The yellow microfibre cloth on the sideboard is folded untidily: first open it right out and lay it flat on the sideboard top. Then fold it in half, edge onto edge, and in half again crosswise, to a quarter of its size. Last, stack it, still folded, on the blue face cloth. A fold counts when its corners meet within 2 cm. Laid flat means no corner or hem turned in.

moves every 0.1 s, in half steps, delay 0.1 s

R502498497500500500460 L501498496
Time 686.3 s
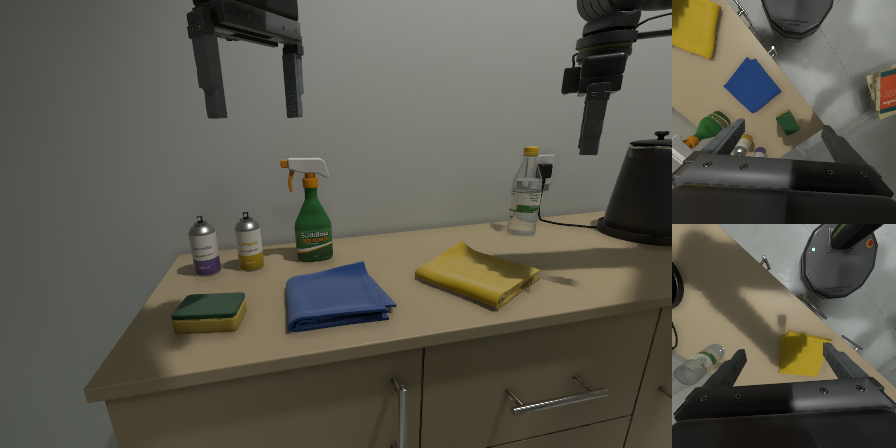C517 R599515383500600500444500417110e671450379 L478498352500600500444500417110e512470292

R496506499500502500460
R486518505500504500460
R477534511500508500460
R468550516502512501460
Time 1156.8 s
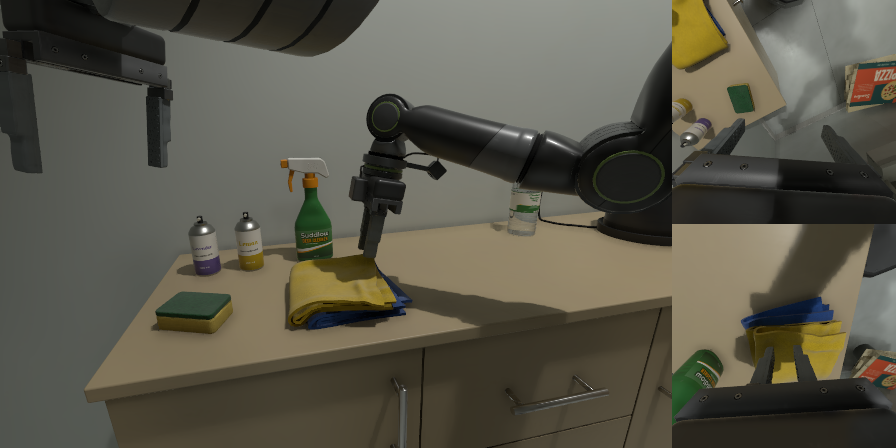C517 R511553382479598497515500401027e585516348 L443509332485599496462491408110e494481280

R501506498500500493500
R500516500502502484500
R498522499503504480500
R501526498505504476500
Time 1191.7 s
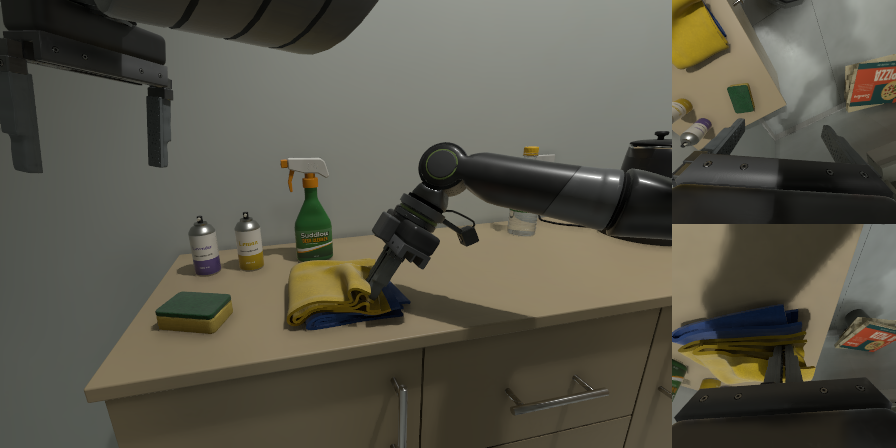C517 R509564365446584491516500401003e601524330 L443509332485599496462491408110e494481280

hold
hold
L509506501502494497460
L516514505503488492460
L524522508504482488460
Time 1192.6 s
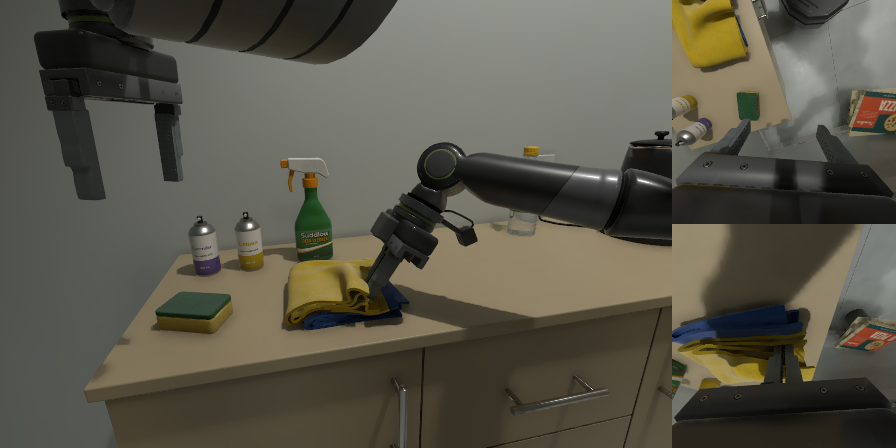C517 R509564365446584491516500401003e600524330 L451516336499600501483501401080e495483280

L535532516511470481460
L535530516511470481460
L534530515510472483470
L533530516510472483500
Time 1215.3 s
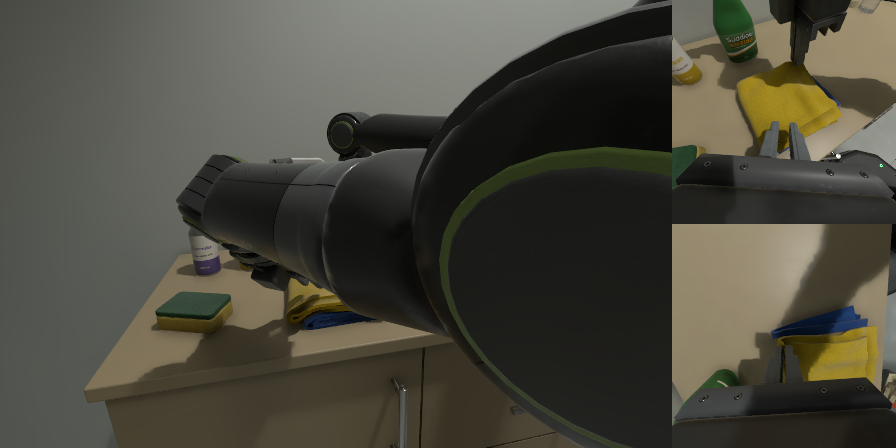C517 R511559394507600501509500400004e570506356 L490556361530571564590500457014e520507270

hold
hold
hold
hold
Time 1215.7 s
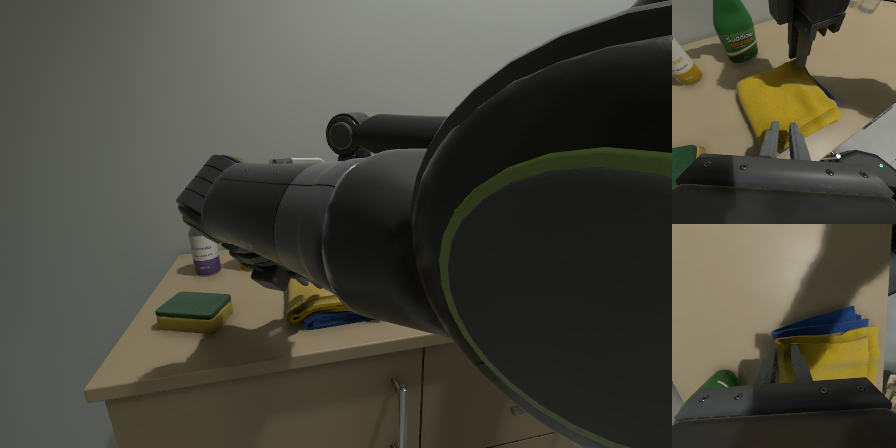C517 R511559394507600501509500400028e570505356 L490556361530571564590500457014e520507270

hold
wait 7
R500484493499500504500
R501472488500500507500
R503474475500500507500
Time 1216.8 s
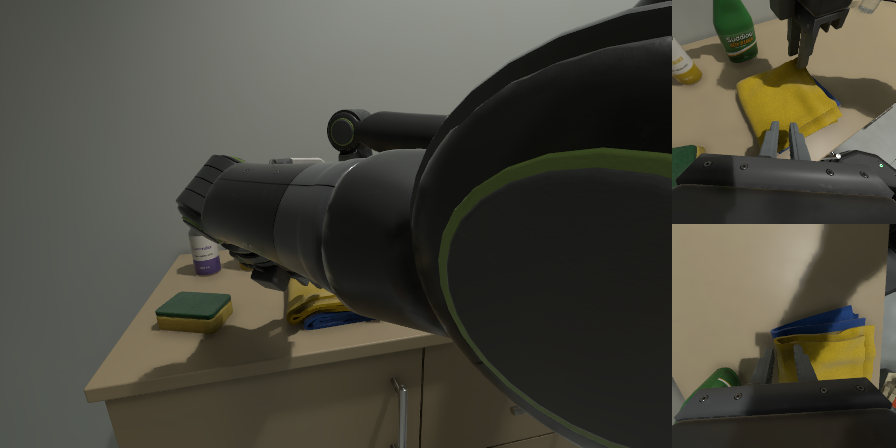C517 R510556394504600501509500400028e572507356 L490556361530571564590500457014e520507270

R503482458500500507500
R504490444499498509500
R504496434499496509500
R505498432500496507500
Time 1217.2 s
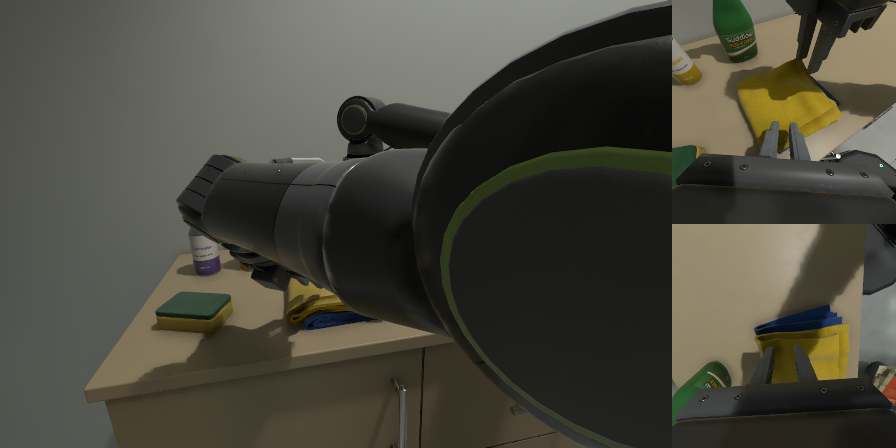C517 R511554382498600500510500401028e576512347 L490556361530571564590500457014e520507270

R505498435500498507500
R503500448498498506500
R501500464499498504500
R501500481
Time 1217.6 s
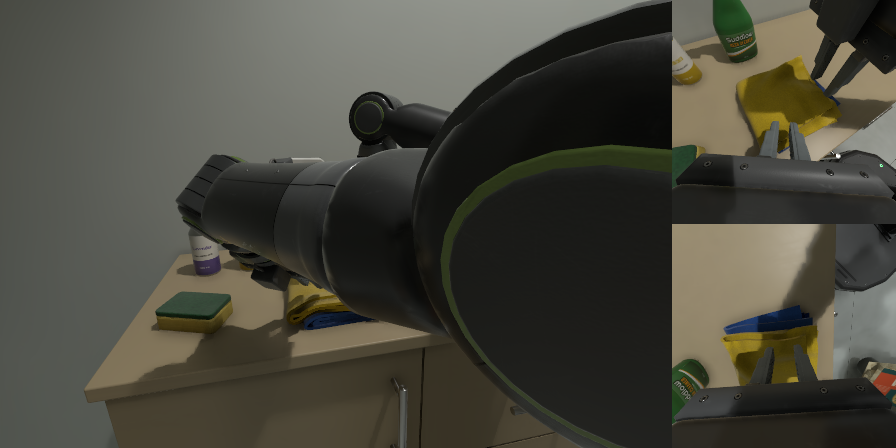C517 R512554371493600499512500401028e578517337 L490556361530571564590500457014e520507270

hold
hold
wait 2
R500510497501500496500
R497524498501500491500
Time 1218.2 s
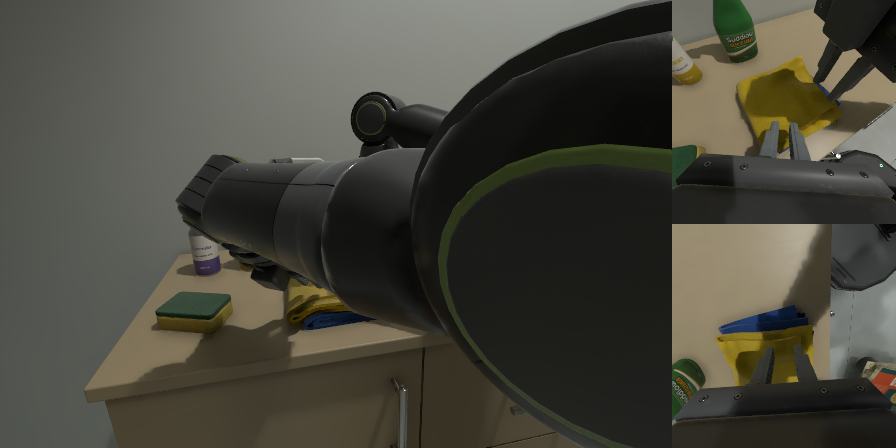C517 R512555371494600500512500401028e578517336 L490556361530571564590500457014e520507270

R497526498501500491500
R500522497500500493500
R501518498
R501514498
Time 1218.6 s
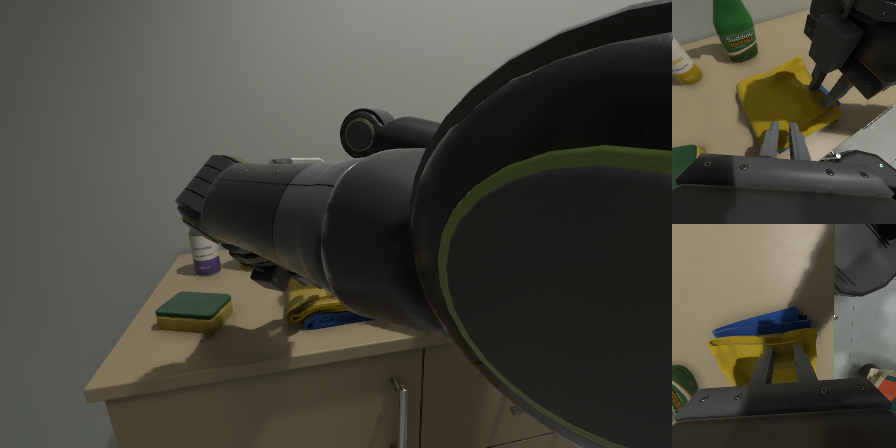C517 R511560371500600500512500401028e576516336 L490556361530571564590500457014e520507270

R501514498
R501514498
hold
hold
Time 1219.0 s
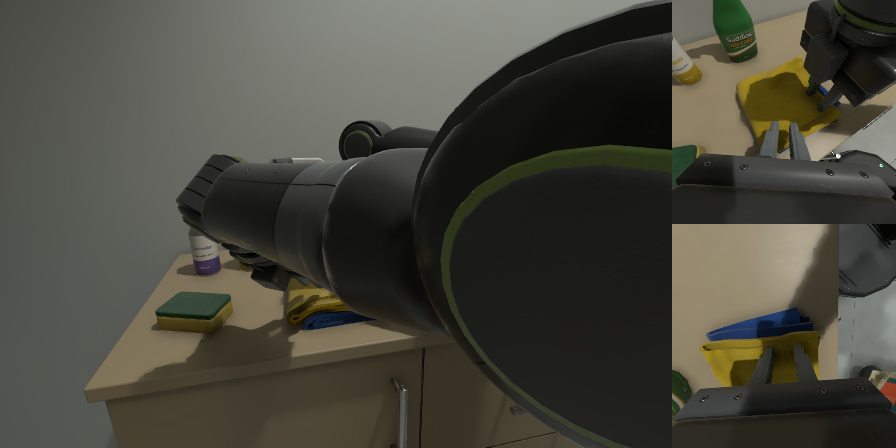C517 R511563371500600500512500401028e576516336 L490556361530571564590500457014e520507270

hold
R502500497500500500497
hold
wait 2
R501500498500500500497
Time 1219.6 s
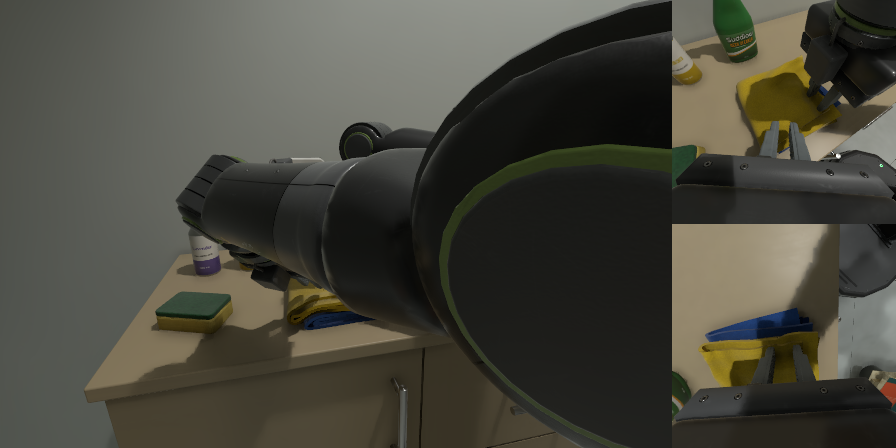C517 R511564371500600500512500401025e576516336 L490556361530571564590500457014e520507270

hold
R501498498500500500497
hold
R501500498503500500497
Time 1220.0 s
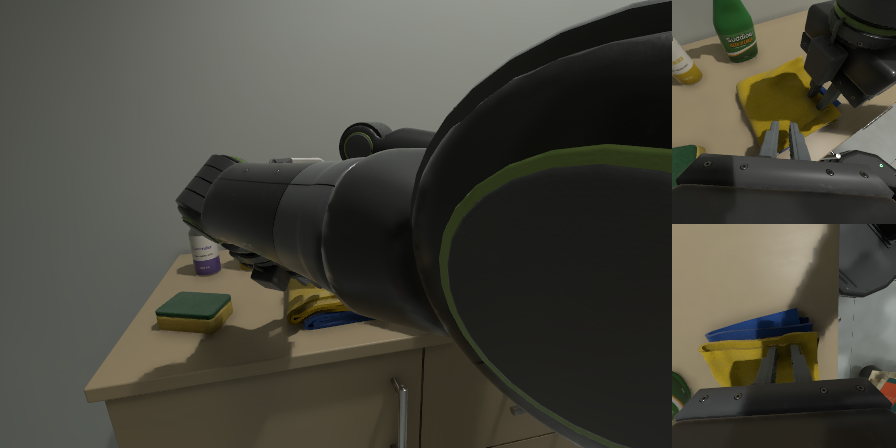C517 R511563371500600500512500401019e576516336 L490556361530571564590500457014e520507270

R501500498
R501498498500500500497
R501498498
R501500498500500500497
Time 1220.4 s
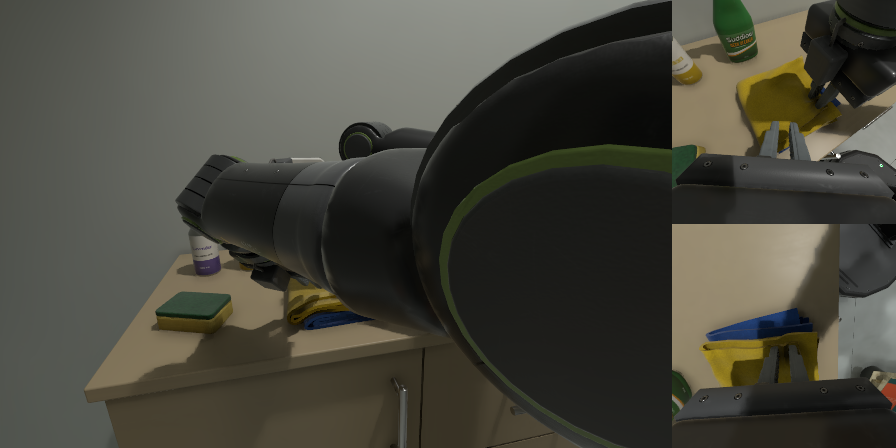C517 R511563371500600500512500401013e576516336 L490556361530571564590500457014e520507270

hold
R501500498500500500497
hold
R501498498500500500497
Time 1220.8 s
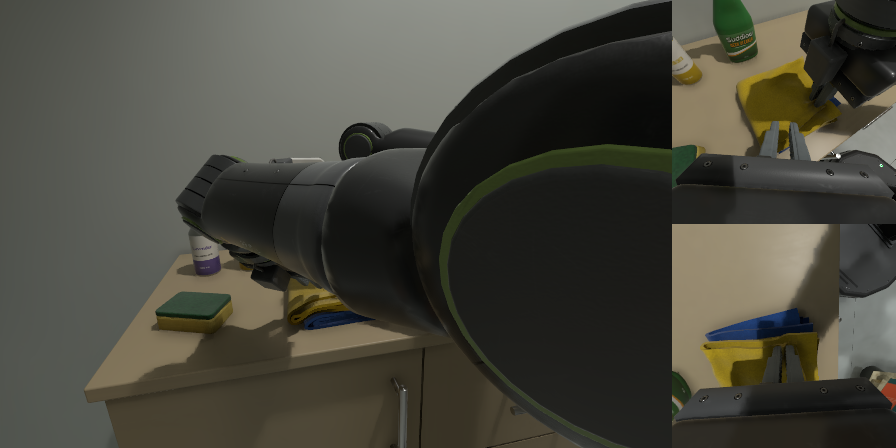C517 R511564371500600500512500401006e576516336 L490556361530571564590500457014e520507270

hold
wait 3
R501500498500500500507
hold
hold
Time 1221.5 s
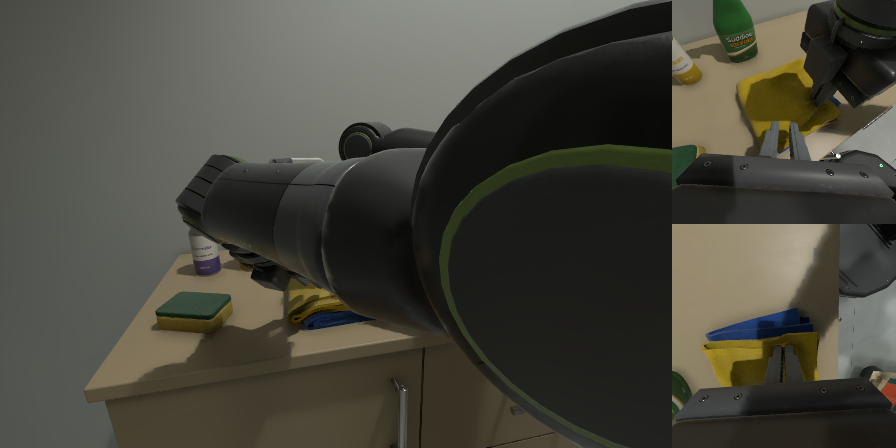C517 R511564371500600500512500401004e576516336 L490556361530571564590500457014e520507270

hold
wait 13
R501492498
R502486497
R502484494
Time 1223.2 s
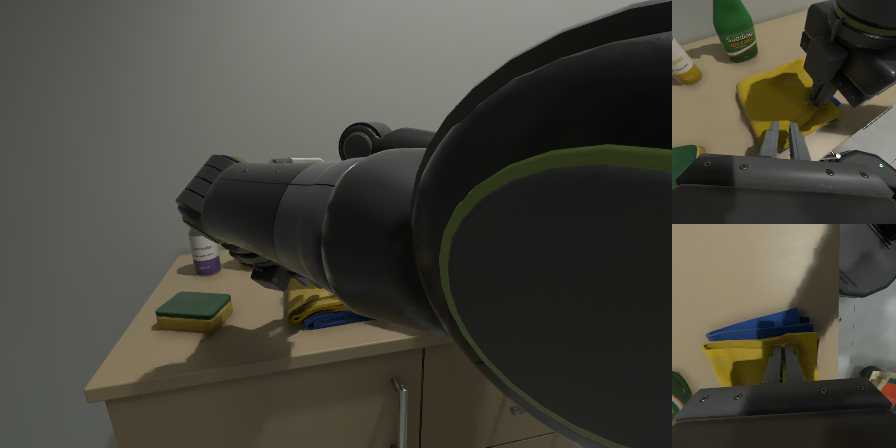C517 R511563371500600500512500401004e576516336 L490556361530571564590500457014e520507270

R500486493
R503492490
R504496488
R503498485
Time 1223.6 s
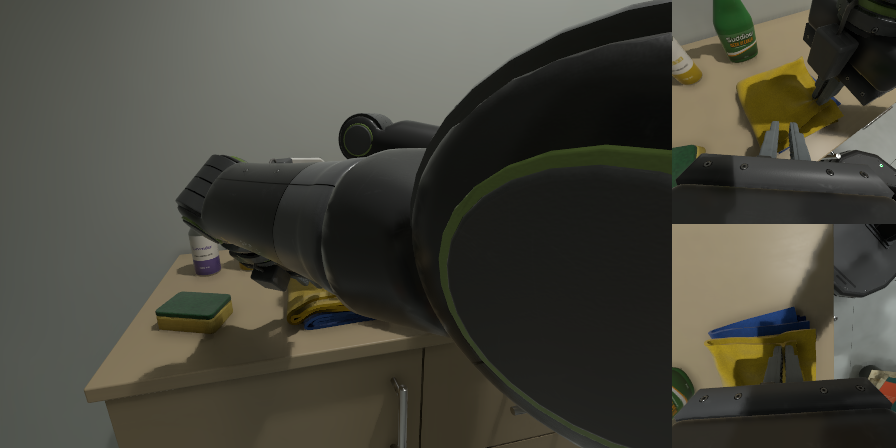C517 R512561369500600500512500401004e576516335 L490556361530571564590500457014e520507270

R502498487
R501498491
hold
hold
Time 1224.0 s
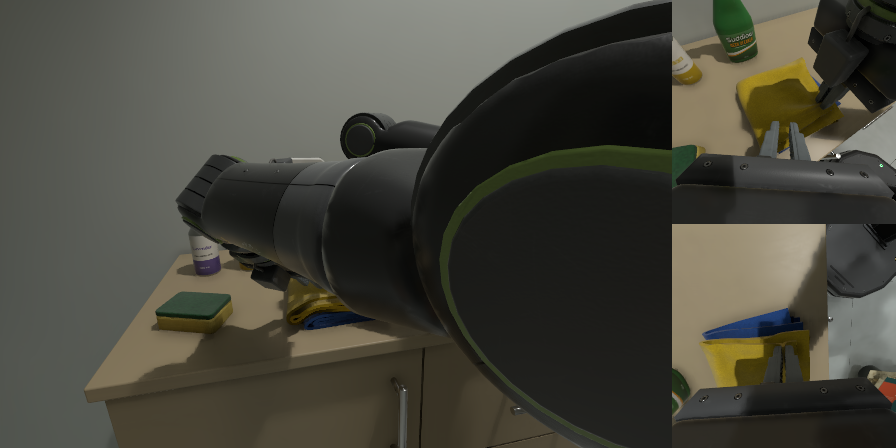C517 R512561367500600500512500401004e576516333 L490556361530571564590500457014e520507270

hold
R502498494
R501498491
R503500490
R503500490
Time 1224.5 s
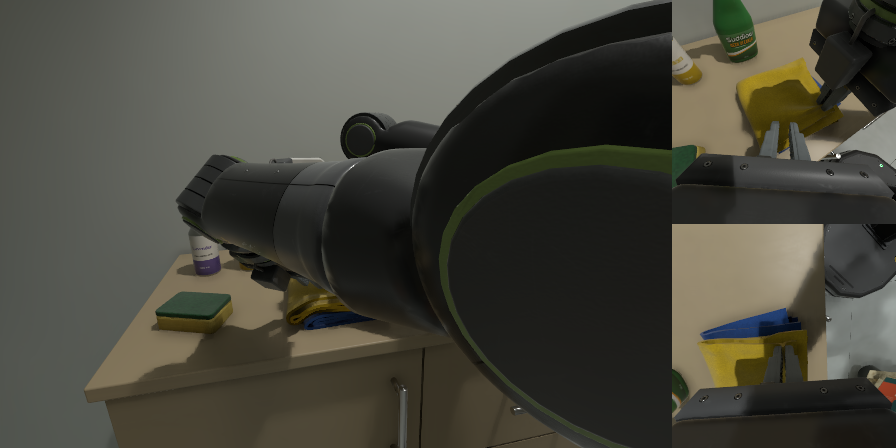C517 R512561366500600500512500401004e576517332 L490556361530571564590500457014e520507270

hold
hold
hold
R501498498500500500526
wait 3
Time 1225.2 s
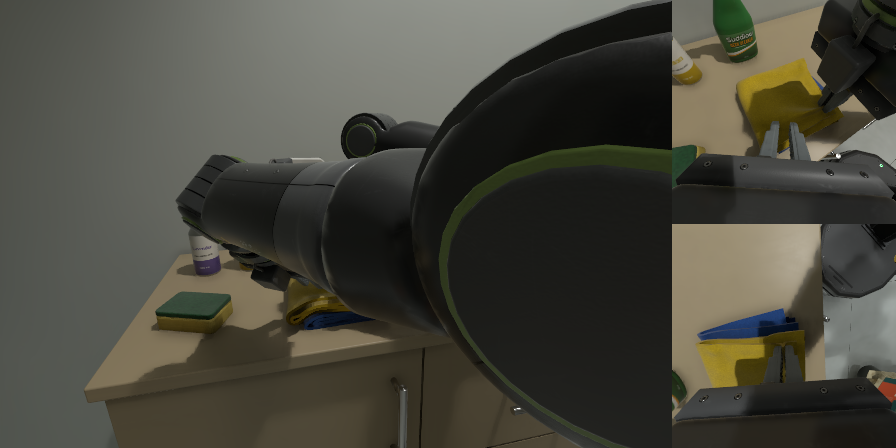C517 R512561366500600500512500401006e576517331 L490556361530571564590500457014e520507270

hold
hold
hold
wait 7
R502488504499500504500
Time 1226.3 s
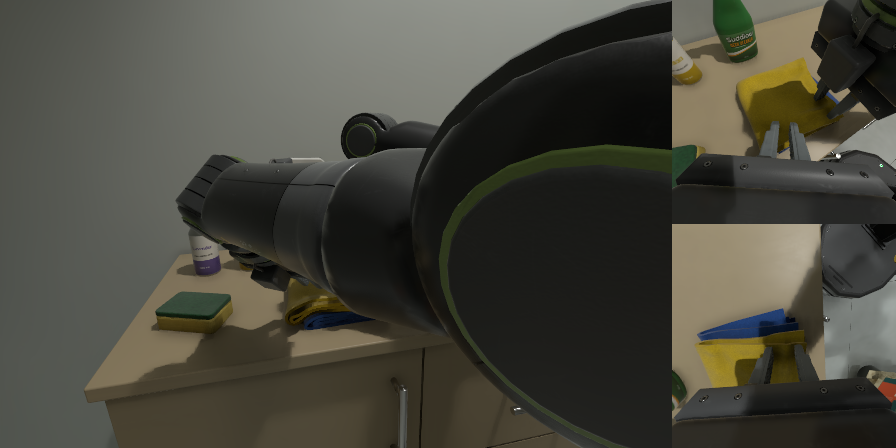C517 R512561366500600500512500401030e576517331 L490556361530571564590500457014e520507270

R503478510500500507500
R503474512500500510500
R501472513499500512500
R501474513499500509500
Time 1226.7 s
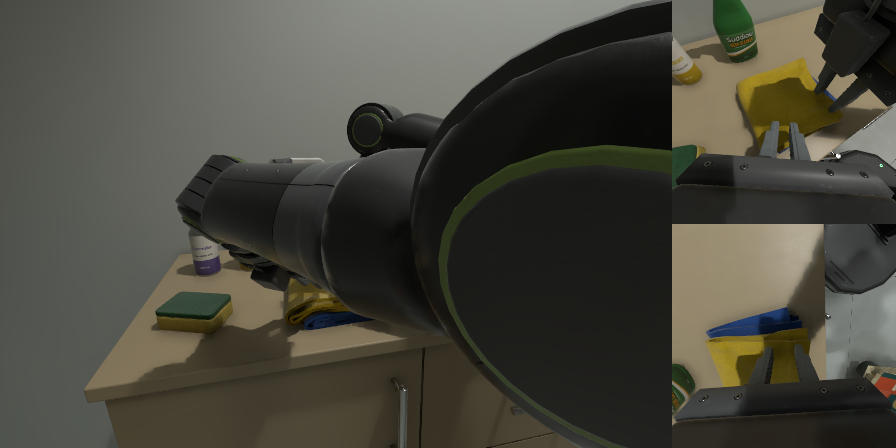C517 R512556368494600500512500401030e579517334 L490556361530571564590500457014e520507270

R500478510500500507500
R500486503
hold
R501498498
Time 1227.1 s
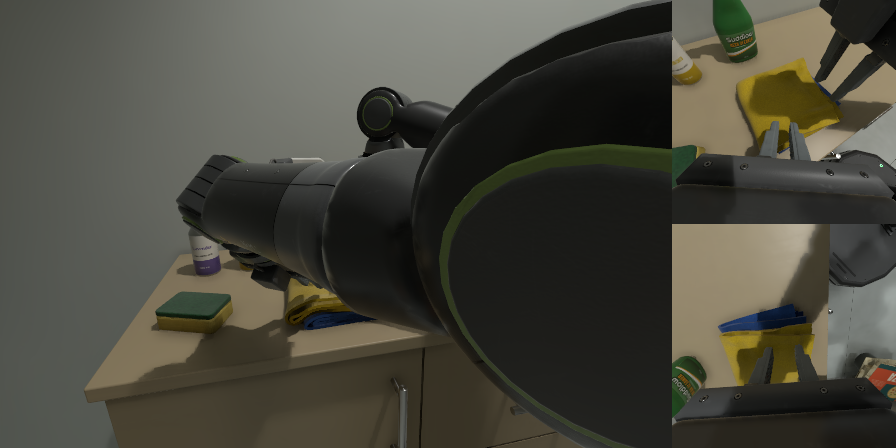C517 R512553370490599499512500401030e580517336 L490556361530571564590500457014e520507270

hold
R500500500500500500497
R497504510500502497500
R495508524500506493500
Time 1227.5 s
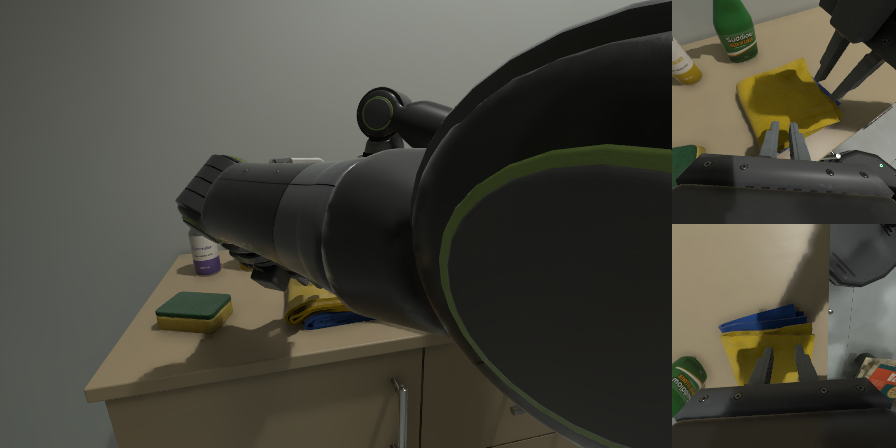C517 R512553371491600499511500401030e579517337 L490556361530571564590500457014e520507270

R494514535501510491500
R493516540501512491500
R494516535501510491500
R494514528500508493500
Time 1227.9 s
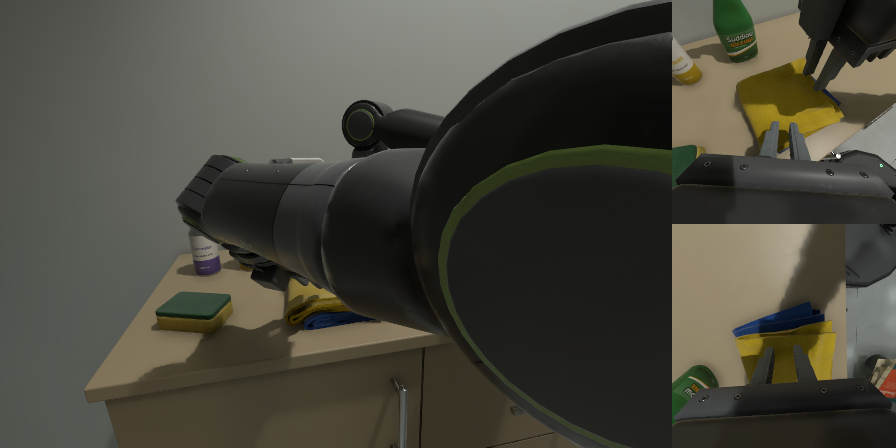C517 R510557380498600500503500400027e575513345 L490556361530571564590500457014e520507270

R497514518501504496500
R500514507
hold
R501500498
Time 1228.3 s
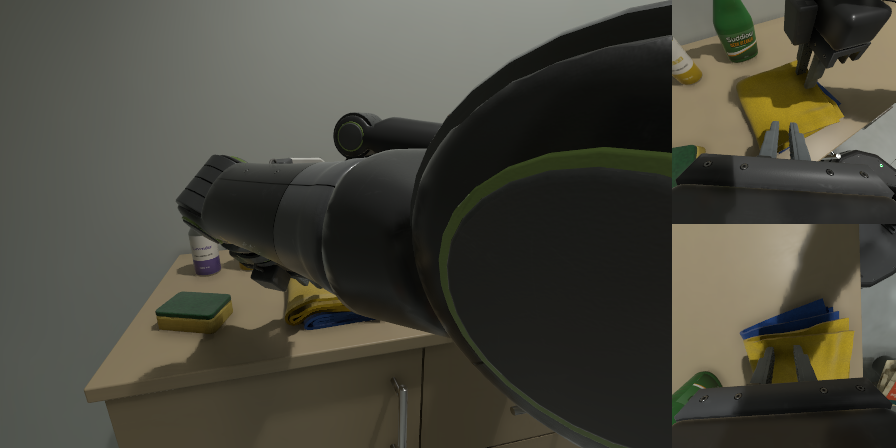C517 R510560383500600500502500400027e574512347 L490556361530571564590500457014e520507270

hold
hold
R501504498
R502510501
R503512502
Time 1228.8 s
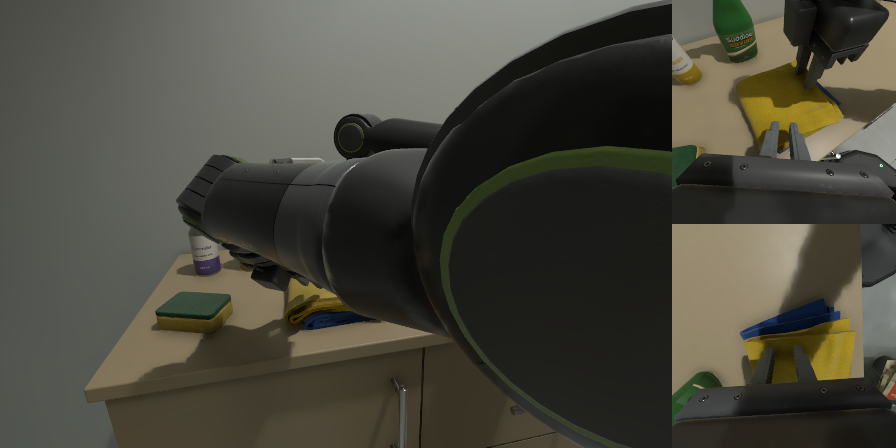C517 R510561383500600500502500400027e574512347 L490556361530571564590500457014e520507270

R503510502
hold
hold
hold
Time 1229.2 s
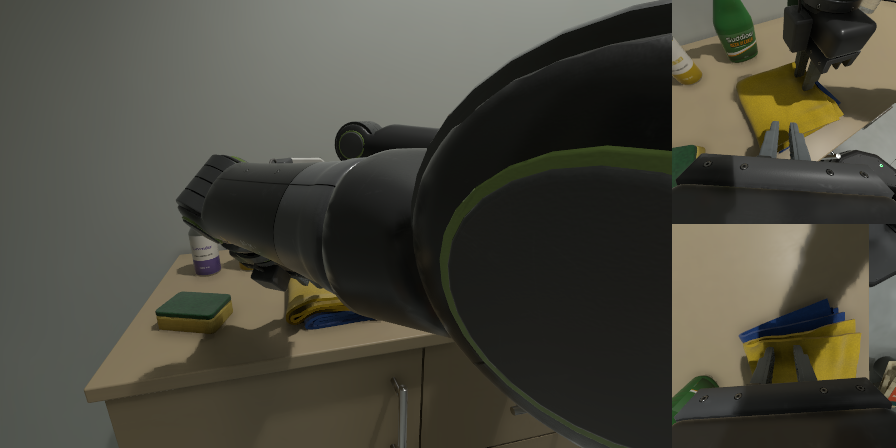C517 R510563384500600500502500400027e574512347 L490556361530571564590500457014e520507270

R501500498500500500497
hold
R501498498
hold
R502498497500500500497
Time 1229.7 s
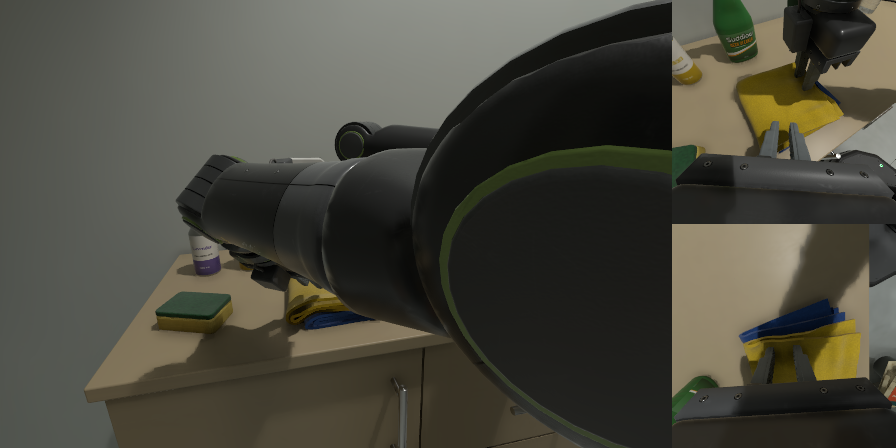C517 R510563384500600500502500400024e574512348 L490556361530571564590500457014e520507270

hold
R501498498500500500497
hold
R501500498500500500497
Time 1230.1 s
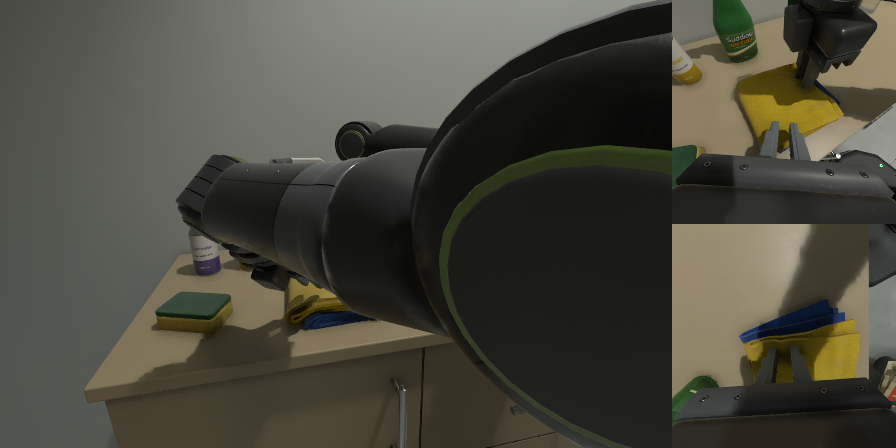C517 R510563384500600500502500400018e574512348 L490556361530571564590500457014e520507270

hold
R502498497502500501497
hold
R501498496501500498497
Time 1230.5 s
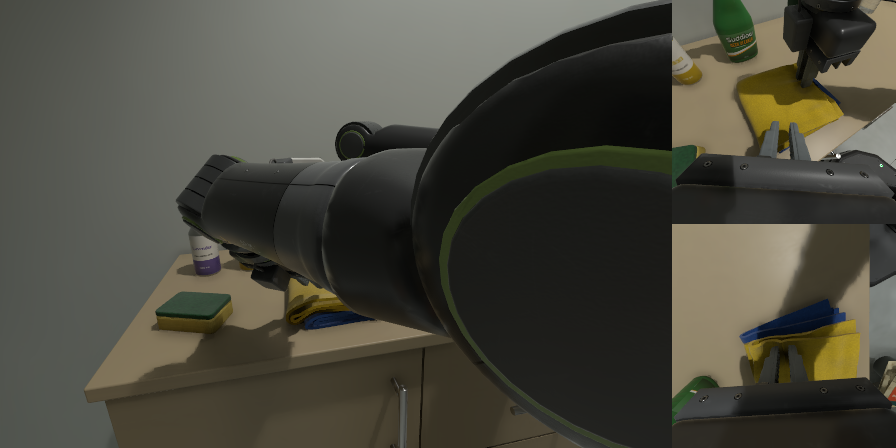C517 R510563384499600500502500400013e575512347 L490556361530571564590500457014e520507270

R500498497
R500500497500500500497
R501500498
hold
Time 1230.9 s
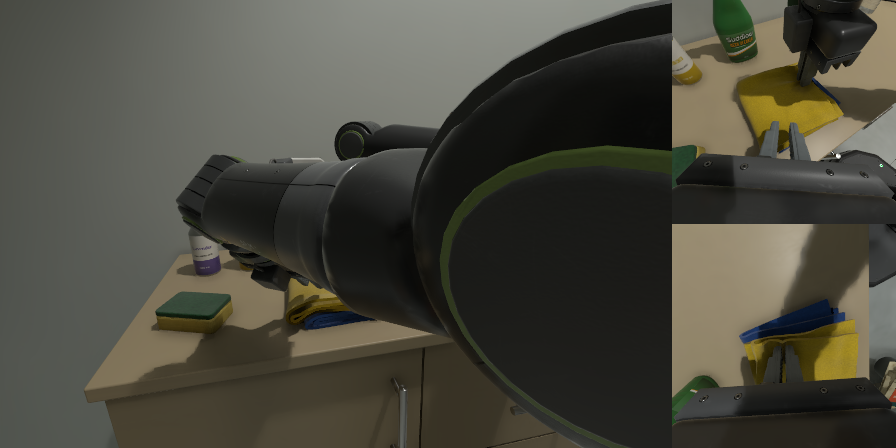C517 R510563383500600500502500400004e574512347 L490556361530571564590500457014e520507270

hold
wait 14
R501492498500498500500
R501486498500496500500
R503486500500496500500
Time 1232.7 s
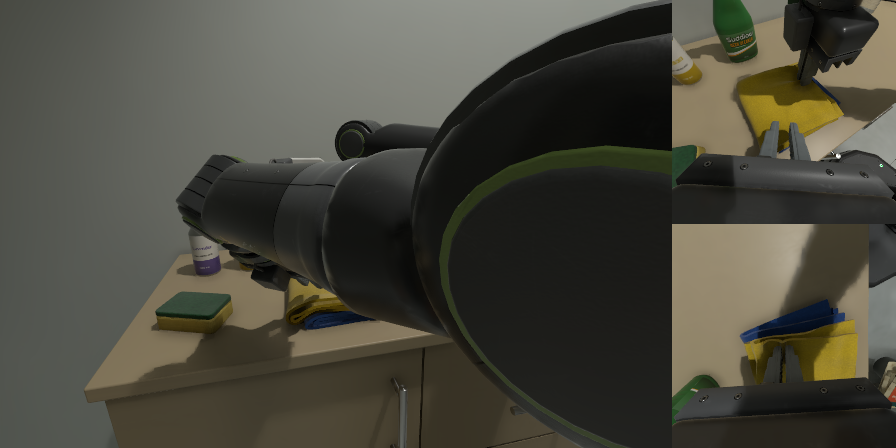C517 R510562384500600500503500400004e574512348 L490556361530571564590500457014e520507270

R503486500500496500500
hold
hold
hold
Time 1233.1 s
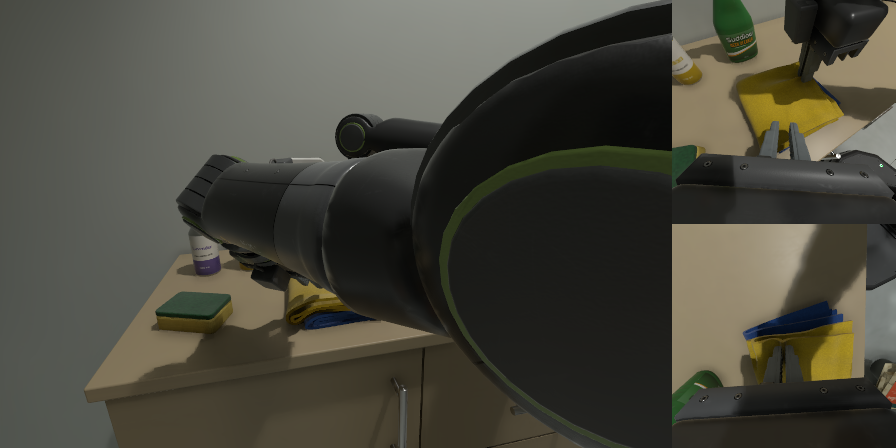C517 R510560384500600500505500400004e574512348 L490556361530571564590500457014e520507270

R500498500500496500500
R502498501500492500500
R503498502500490500500
R503498502500492500500
R502496501502494501500
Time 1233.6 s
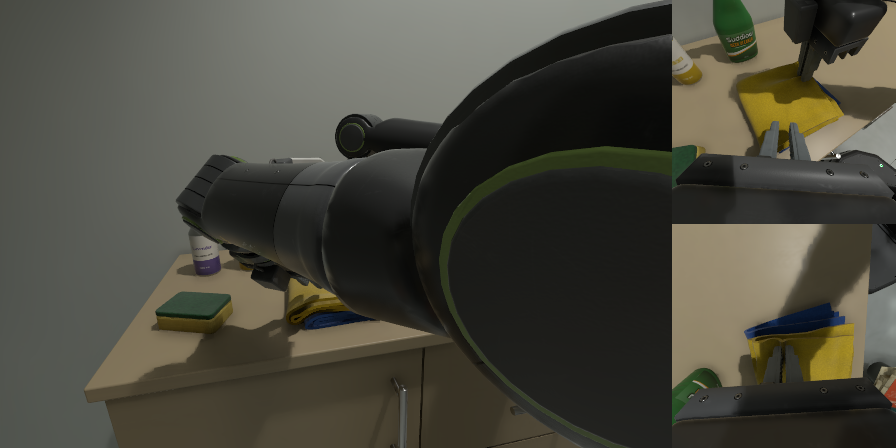C517 R510560385500600500510500401004e574511349 L490556361530571564590500457014e520507270

R501496498502498501497
hold
hold
R501500498500500500507
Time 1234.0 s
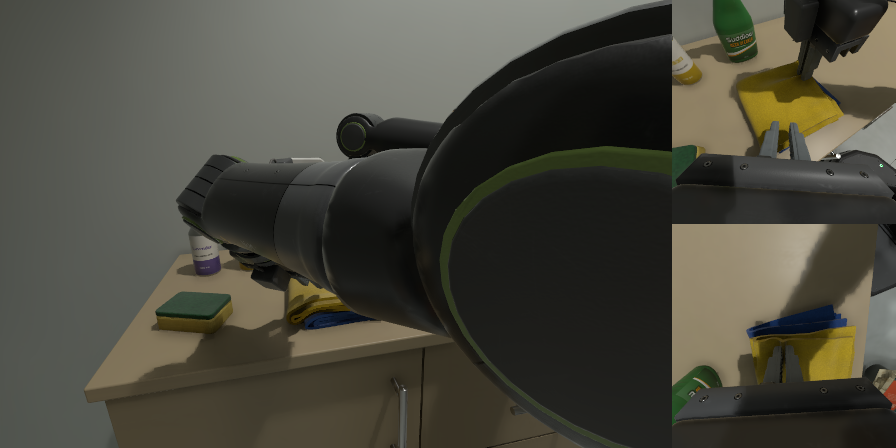C517 R510560385499600500512500401003e575511349 L490556361530571564590500457014e520507270

hold
hold
hold
hold
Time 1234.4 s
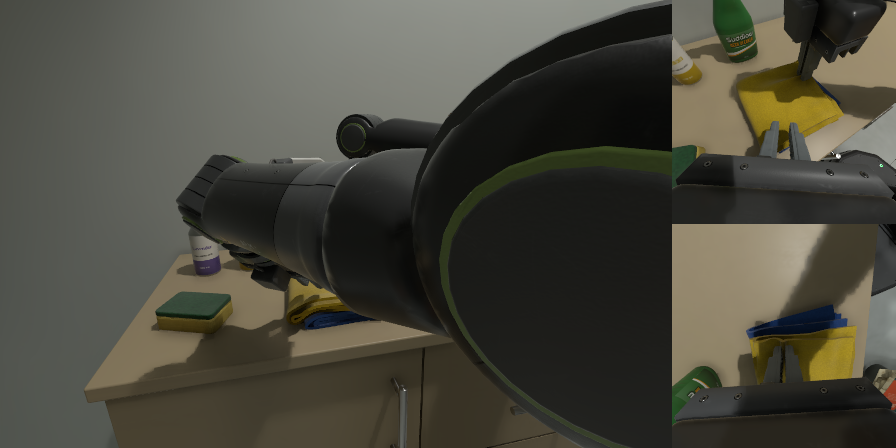C517 R510560385499600500512500401004e575511349 L490556361530571564590500457014e520507270

hold
R502496497
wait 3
R500498497500500500526
hold
hold
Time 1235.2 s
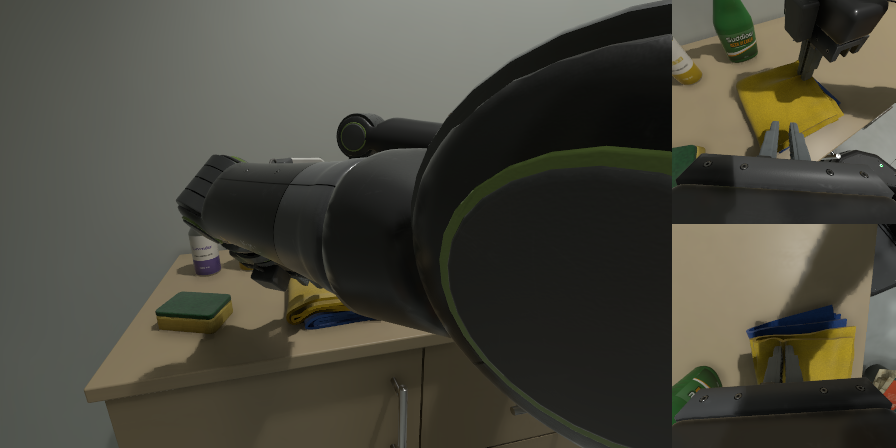C517 R510560385499600500512500401004e575511349 L490556361530571564590500457014e520507270

hold
hold
hold
hold
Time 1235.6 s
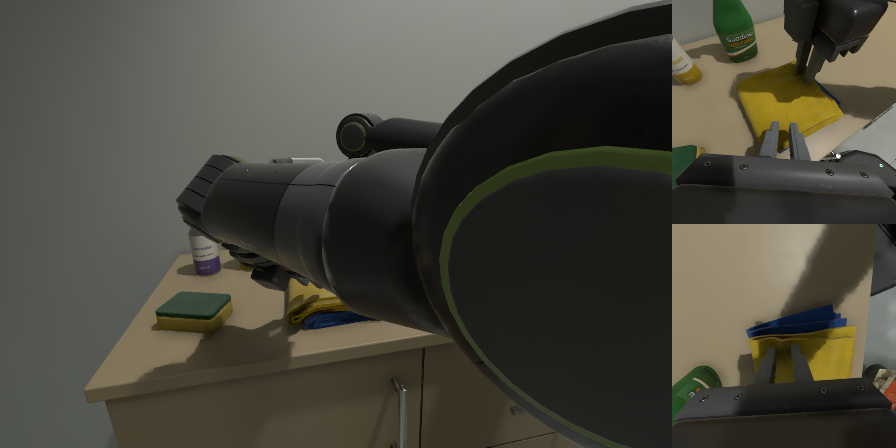C517 R510560385499600500512500401030e575511349 L490556361530571564590500457014e520507270

hold
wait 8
R502482497500500503500
R502466494500500507500
R503460492499500509500
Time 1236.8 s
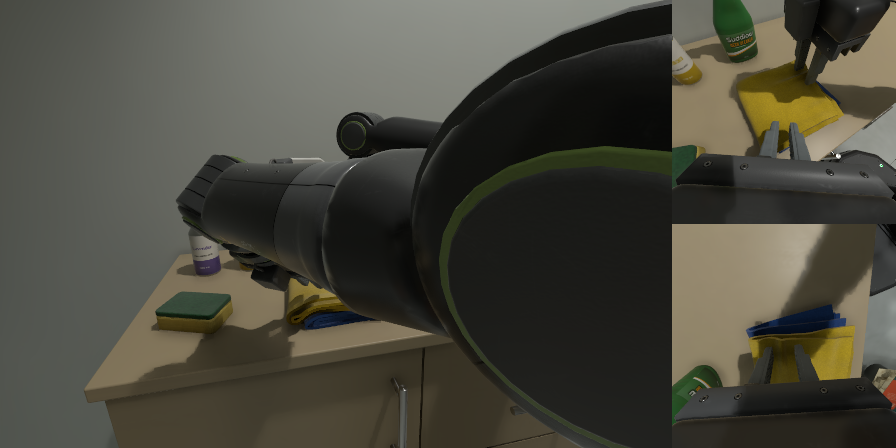C517 R510558385498600500512500401030e576512349 L490556361530571564590500457014e520507270

R503464492499500509500
R501480496
R500494497
hold
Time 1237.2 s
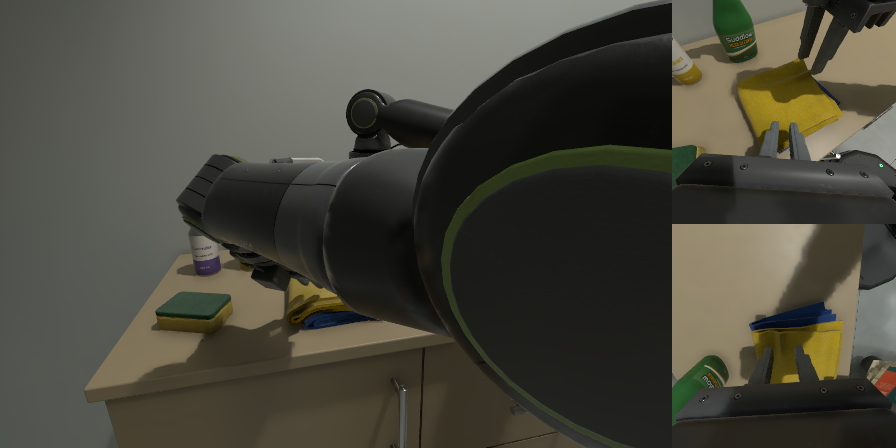C517 R511552384493600499512500401030e577512349 L490556361530571564590500457014e520507270

hold
R510482497501500506536 L494488488500500500540
R522466496499502512500 L485476477497500500540
R541454498497504518500 L476464465493500502540
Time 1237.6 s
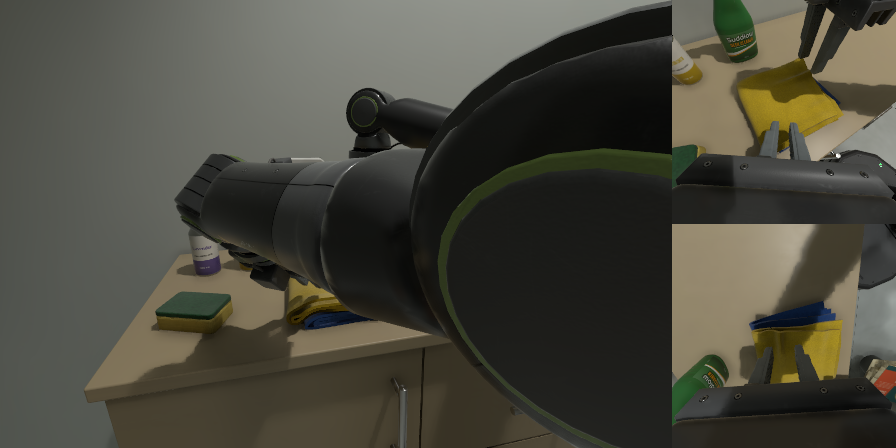C517 R512550384490599499511500401030e581514350 L489554360530571563590500457014e519508269

R554448500498504523500 L471456459492500504540
R565448503497504525500 L467450456492500504540
R572450503497504525500 L466448455492500504535
R570452502498504523500 L461448455492500504500
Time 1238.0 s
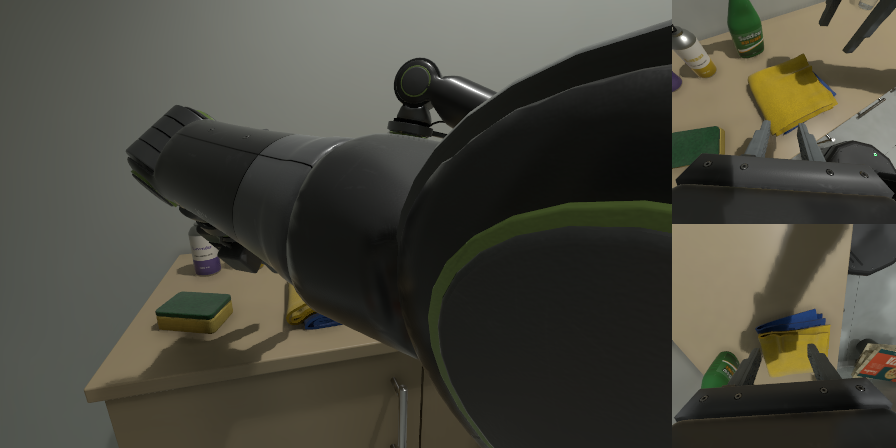C517 R524539385473596498508500400066e602516356 L482545351527576559591500458053e516509265

R563456502496504522500 L461450455492500504500
R550466499497504518500 L466452455492500504500
R534476498499502512500 L469456458490500503500
R517486497 L474466468
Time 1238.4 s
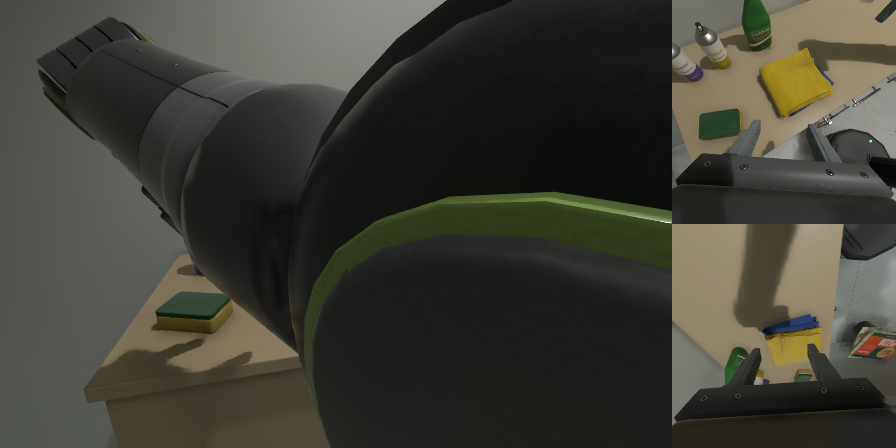C517 R537530385459591498505500400066e622513363 L474534342525580554591500458066e510508262

R504494498499500502500 L481476479497502500500
L492488487
L499496494499500502500
hold
